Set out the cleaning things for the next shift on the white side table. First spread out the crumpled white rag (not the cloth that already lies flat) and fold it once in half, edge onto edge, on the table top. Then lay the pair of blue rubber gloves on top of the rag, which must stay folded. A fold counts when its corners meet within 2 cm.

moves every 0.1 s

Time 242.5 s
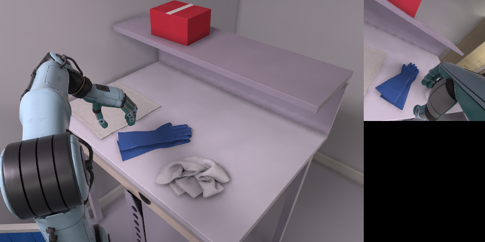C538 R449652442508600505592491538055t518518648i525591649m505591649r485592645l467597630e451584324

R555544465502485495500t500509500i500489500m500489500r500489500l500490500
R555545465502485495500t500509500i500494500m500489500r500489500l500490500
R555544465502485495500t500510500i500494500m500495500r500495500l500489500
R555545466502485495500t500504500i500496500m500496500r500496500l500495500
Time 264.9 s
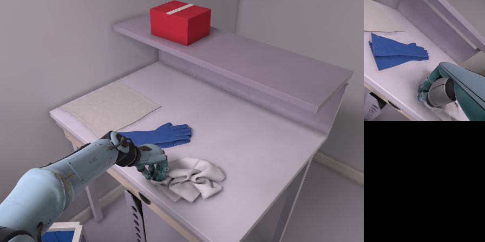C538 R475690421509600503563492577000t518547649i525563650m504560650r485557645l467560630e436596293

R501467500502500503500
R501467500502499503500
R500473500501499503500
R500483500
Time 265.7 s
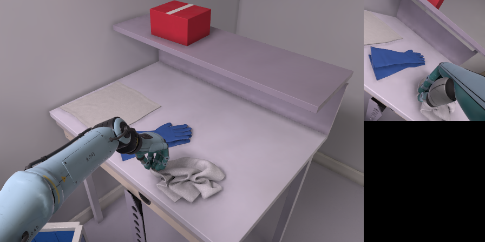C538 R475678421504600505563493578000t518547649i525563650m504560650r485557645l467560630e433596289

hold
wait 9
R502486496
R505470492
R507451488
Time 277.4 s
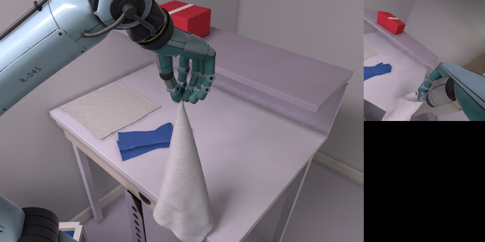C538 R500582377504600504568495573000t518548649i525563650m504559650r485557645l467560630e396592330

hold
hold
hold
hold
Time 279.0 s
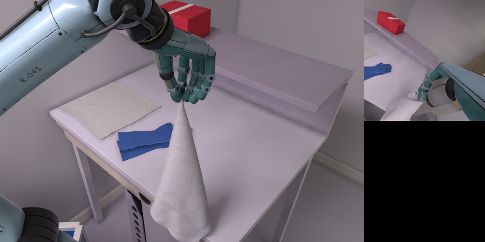C538 R500582377504600504568495573000t518548649i525563650m504559650r485557645l467560630e396592330

hold
hold
hold
hold
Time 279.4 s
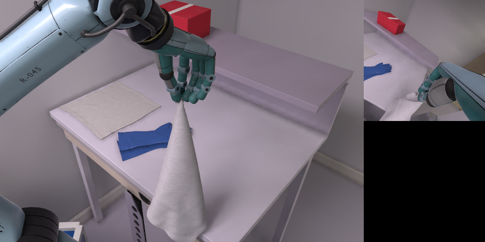C538 R500582377504600504568495573000t518548649i525563650m504559650r485557645l467560630e396592330

hold
hold
hold
hold
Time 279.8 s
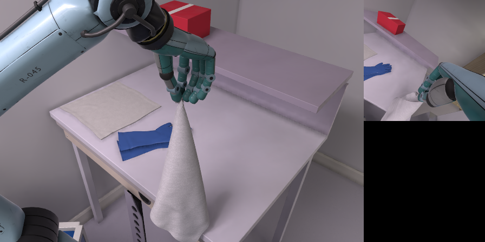C538 R500582377504600504568495573000t518548649i525563650m504559650r485557645l467560630e396592330

hold
hold
hold
hold
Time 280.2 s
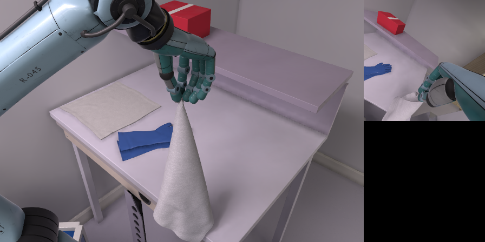C538 R500582377504600504568495573000t518548649i525563650m504559650r485557645l467560630e396592330

R500497501
R501486508500499500500
R503474517500497500500
R505468531500496500500
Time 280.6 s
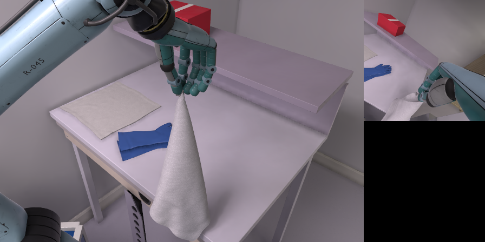C538 R500577380504600504567495574000t518548649i525563650m504559650r485557645l467560630e399591329

R507468543500496500500
R508475553
R509482561501498500500
R509489567
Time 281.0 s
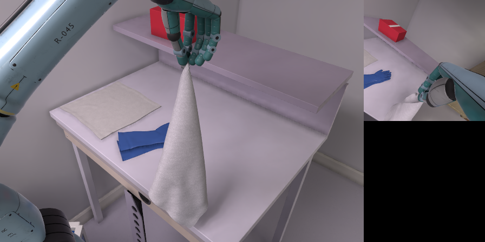C538 R503569396504600503565495576000t518548649i525563650m504559650r485557645l467560630e415586323

R510492571
R511493574
R511493575
R511494576
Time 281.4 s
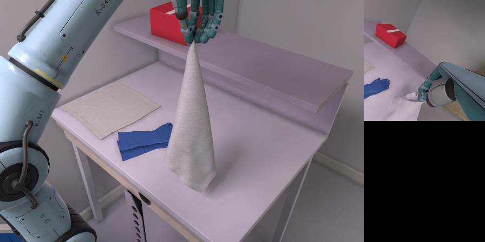C538 R507567419504600503565495576000t518548649i525563650m504559650r485557645l467560630e432582328

R511495576
R511497576
R511499576
R512501575
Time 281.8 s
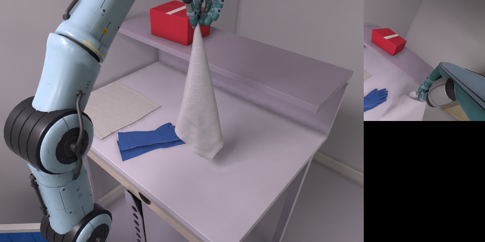C538 R511566443504600503565495576000t518548649i525563650m504559650r485557645l467560630e446581344

R512503575
R512504575
R512505575
R513508571
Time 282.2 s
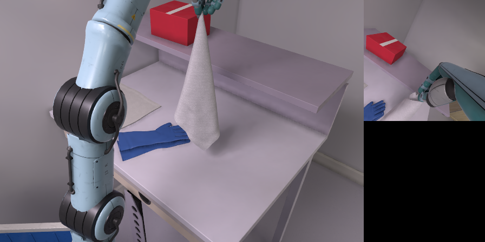C538 R514567467504600504565495576000t518548649i525563650m504559650r485557645l467560630e457584365

R514515564
R514523540
R511530508
R508534477
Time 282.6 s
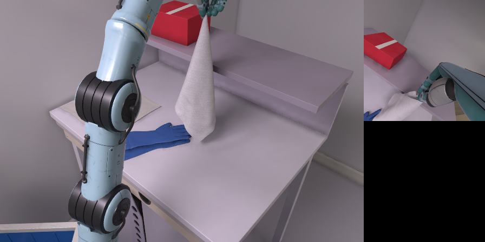C538 R519574478503600503565495576000t518548649i525563650m504559650r485557645l467560630e463588377

R506540457
R505547448
R505552445
R504555445
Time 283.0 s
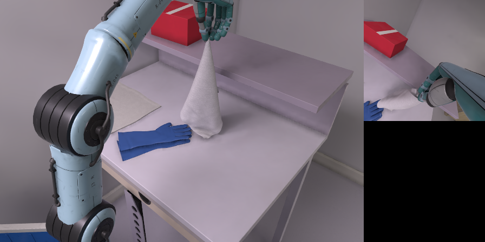C538 R520588463503600504564495576000t518548649i525563650m504559650r485557645l467560630e453582355

R504555446500501500500
R504555447
R505554446
R505554446500501500500
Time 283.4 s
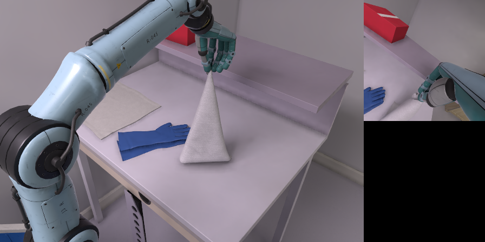C538 R522606447503600505565495576000t518548649i525563650m504559650r485557645l467560630e442582337

R505554446
R504554446
R504554446499502500500
R504554446
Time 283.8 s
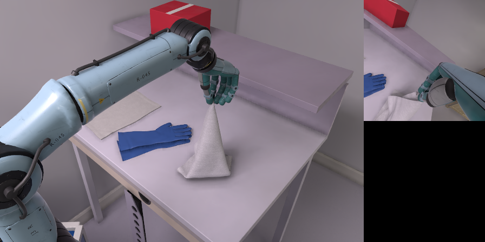C538 R523623430503600505566494575000t518548649i525563650m504559650r485557645l467560630e430584326

R505553446
R505553446
R505553446499501499500
R504554446
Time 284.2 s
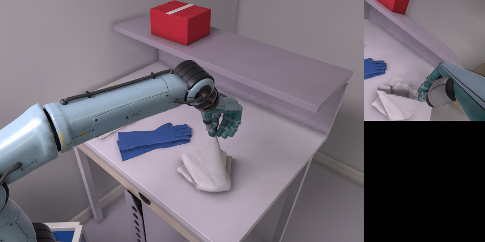C538 R524640413503600505566495575000t518548649i525563650m504559650r485557645l467560630e418588322

R504554446499502500500
R505554446e469506511
R505553446499502500500
R505553447
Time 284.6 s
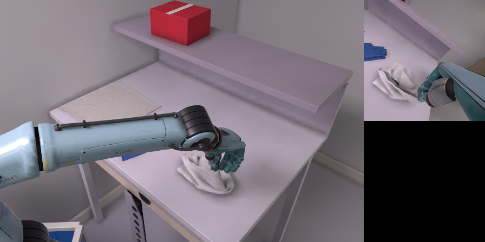C538 R526657396503600505568495574000t518548649i525563650m504559650r485557645l467560630e408590325

R504550450499502499500
R504547453
R504543458499502500500
R503539463499502500500
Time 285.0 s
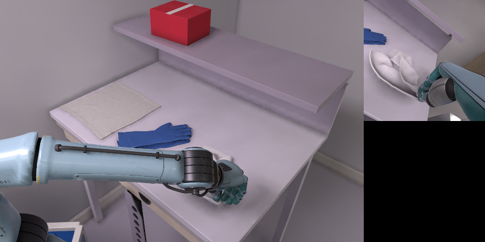C538 R527671381503600505569494572000t518548649i525563650m504559650r485557645l467560630e403592333

R503535468499503500500
R502531471
R503529472499502500500
R503528473499502500500
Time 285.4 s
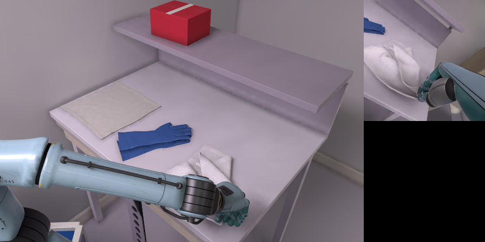C538 R528682372503600504571495571000t518548649i525563650m504559650r485557645l467560630e404592339

R503527475500502500500
R502524477500502500500
R501518484
R500510490499501500500
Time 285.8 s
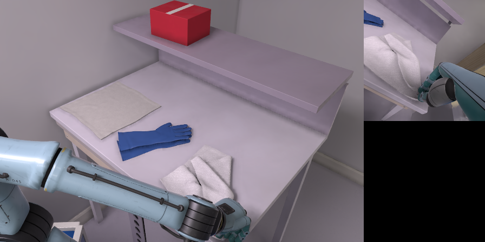C538 R528689366503600505572494569000t518548649i525563650m504559650r485557645l467560630e407592343

R500504496
hold
hold
hold
hold
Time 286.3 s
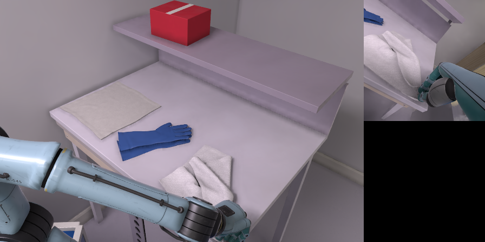C538 R528689365503600504572495569000t518548649i525563650m504559650r485557645l467560630e407592344

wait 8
Rt501515495i499492497m501496497r500502500l500502500
Rt500502498i500503499m500507499r500512501l498509501
Rt500485500i500517501m500516500r500519501l499522501
Rt500478500i499519500m500521500r500520500l501524500
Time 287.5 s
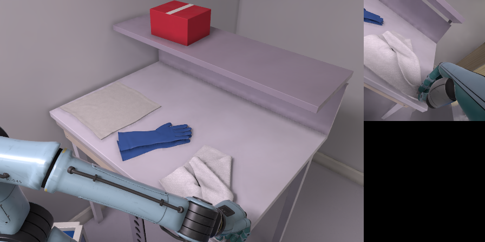C538 R528689365503600504572495569004t518546648i526569650m505567649r485568646l465570631e407592344

Rt500478500i499519499m500515499r501512499l502517499
Rt500489499m500512499r501510499l502509499
Ri500504499r500507500
Rm500503500r500505500l500502500
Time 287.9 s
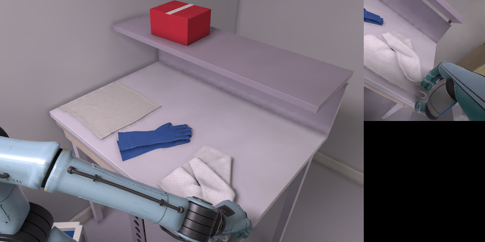C538 R528689365503600504572495569042t518526648i525587649m505585649r485584645l468588630e407592344

Ri500499500
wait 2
Rt500501500
R500499500
hold
R499493499500501500500
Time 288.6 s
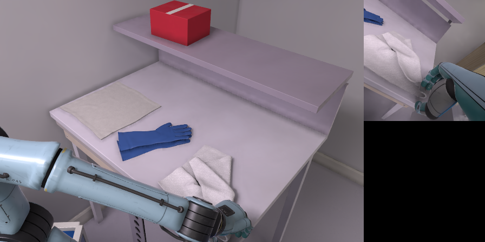C538 R528689365503600504572495569042t518526648i525586649m505585649r485586645l467589630e407592344

R496482498
R493473504500504500500
R491472520500508500500
R490475536500512500500
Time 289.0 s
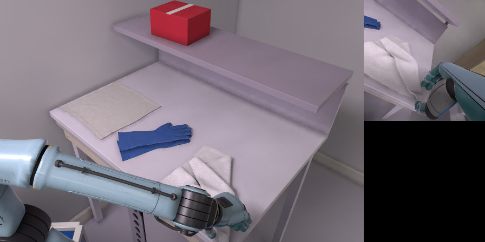C538 R526682367503600503576495565042t518526648i525586649m505585649r485586645l467589630e402593342

R491480544500514500500
R492483546500514499500
R493485546501514499500
R493486545501514499500
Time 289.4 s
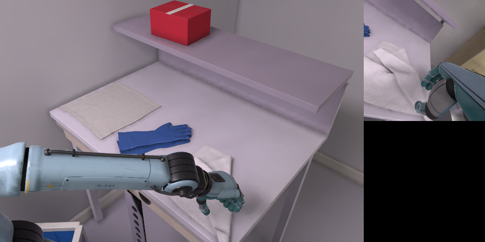C538 R524677381504600502585496553042t518526648i525586649m505585649r485586645l467589630e398594327

R493487544501514499500
R493488543501515499500
R493491544501516500500
R493493547501517500500
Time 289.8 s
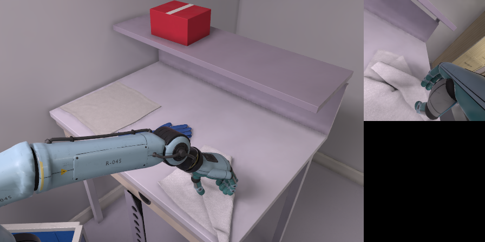C538 R522673395504600501592496538042t518526648i525586649m505585649r485586645l467589630e407593315

R492496549501518499500
R491500553501520499500
R489502555501522499500
R489505557501523499500
